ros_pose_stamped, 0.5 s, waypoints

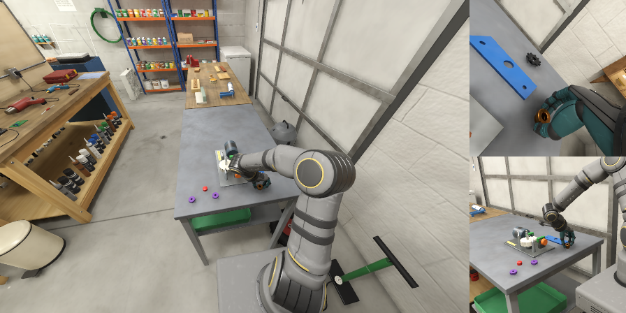R 433 -35 18, 0 -1 -100, 5 -100 1, 25, tips 13 21 104, 20 59 105, 6 59 105. Base. Camera 21 146 627, 72 -11 -69, -15 -99 0
pose: {position: {x: 0.4328, y: -0.0349, z: 0.0184}, orientation: {x: 1.000, y: 0.024, z: -0.001, w: 0.003}}
gripper: {position: 0.0250}
thumb: {thumb_x: 0.0133, thumb_y: 0.0212, thumb_z: 0.1044}
index: {index_x: 0.0203, index_y: 0.0586, index_z: 0.1052}
middle: {middle_x: 0.0059, middle_y: 0.0590, middle_z: 0.1049}
base: {forward: 0.0000, left: 0.0000, turn_left: 0.000}

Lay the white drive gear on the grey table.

pose: {position: {x: 0.4397, y: -0.0274, z: 0.0495}, orientation: {x: 0.998, y: 0.042, z: 0.040, w: 0.001}}
gripper: {position: 0.0405}
thumb: {thumb_x: 0.0133, thumb_y: 0.0130, thumb_z: 0.1044}
index: {index_x: 0.0202, index_y: 0.0664, index_z: 0.1052}
middle: {middle_x: 0.0059, middle_y: 0.0659, middle_z: 0.1050}
base: {forward: 0.0001, left: -0.0001, turn_left: 0.000}
